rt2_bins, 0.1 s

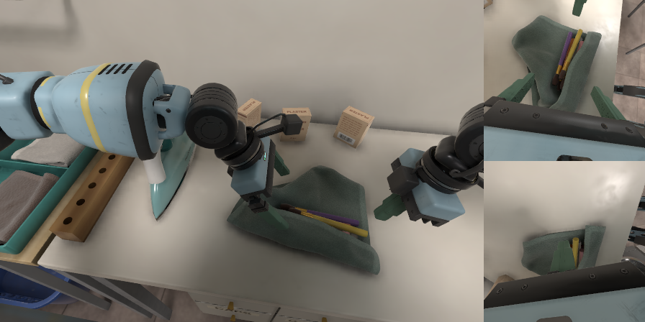R 456 -218 885, 0 20 -98, -100 0 0, 0. L 454 -26 906, 0 -56 -83, -100 0 0, 110. Base. Head 9 49. Camera 201 12 1281, 65 10 -75, 15 -99 0

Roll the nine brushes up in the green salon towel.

0 127 127 128 127 128 128 254 128 128 128 128 128 128 0 128 128 128 128 128
